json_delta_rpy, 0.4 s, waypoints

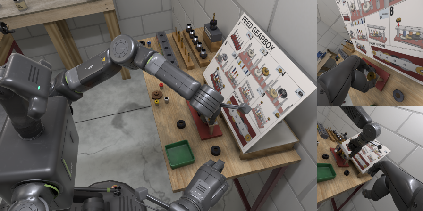R 518 -190 166, 37 34 -86, 64 58 50, 51, tips 15 14 124, 23 79 126, 6 79 125, -10 40 66, -21 39 59. L 603 53 113, 0 0 -100, -43 -90 0, 13, tips 15 -27 124, 15 -65 125, 6 -45 63, -10 -43 56, -22 -42 51. Base. Camera 404 -448 782, 2 67 -74, 98 -14 -10

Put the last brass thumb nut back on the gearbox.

{"right": {"position": {"x": -0.3, "y": 0.0, "z": -0.1}, "rotation": {"roll": -0.1, "pitch": 0.0, "yaw": 0.0}, "thumb": {"thumb_x": 0.1, "thumb_y": 0.7, "thumb_z": 0.0}, "index": {"index_x": 0.0, "index_y": 0.5, "index_z": -0.7}, "middle": {"middle_x": 0.0, "middle_y": -0.8, "middle_z": 0.0}, "ring": {"ring_x": 0.0, "ring_y": 0.0, "ring_z": -0.2}, "little": {"little_x": 0.3, "little_y": -0.2, "little_z": -0.5}}, "left": {"position": {"x": -0.9, "y": -0.1, "z": 0.3}, "rotation": {"roll": -0.2, "pitch": 0.2, "yaw": -11.3}, "grip": 0.00, "thumb": {"thumb_x": 0.4, "thumb_y": -13.1, "thumb_z": -3.6}, "index": {"index_x": 1.8, "index_y": 12.2, "index_z": -3.2}, "middle": {"middle_x": 0.0, "middle_y": -0.1, "middle_z": 0.0}, "ring": {"ring_x": -0.1, "ring_y": -0.3, "ring_z": -0.2}, "little": {"little_x": 0.5, "little_y": 0.5, "little_z": 0.3}}}
